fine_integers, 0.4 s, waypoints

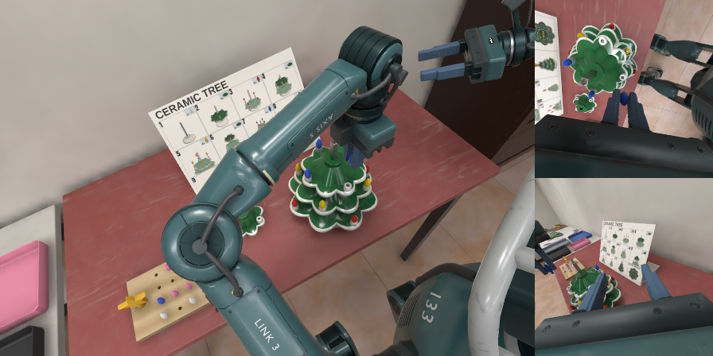R 483 -246 1111, 59 76 -26, 79 -61 0, 56. L 380 2 1079, 0 0 -100, -100 -3 0, 14. Base. Camera 128 231 1518, 56 -13 -82, -43 -89 -15
48349,-24574,111108,-19181,-9456,-14782,5568,37991,181,107908,22498,-21912,21,1381,0,0,0

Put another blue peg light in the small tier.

48360,-24589,111148,-19172,-9457,-14788,5569,42776,-5797,105431,22223,-22181,129,947,1,1,0
